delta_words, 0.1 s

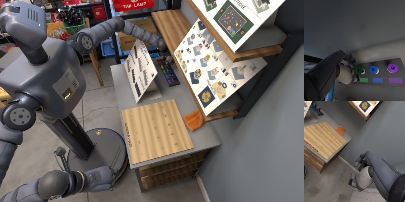R -177 730 164, 0 100 1, 93 0 38, 11, tips 17 28 107, 17 66 108, 6 43 74, -10 40 66, -21 39 60. L 129 991 1066, -11 99 -10, -74 -14 -65, 29, tips 15 -25 124, 24 -69 125, 6 -69 125, -10 -40 66, -21 -40 59. Base. Camera 1082, -1 81 58, 100 1 0

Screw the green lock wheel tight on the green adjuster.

R right 0 open 1t500500500i500500500m500500499r500500500l500500499 L down 9 ccw 28 open 1t500501500i500500500m500500500r500500500l500500500 B500500500
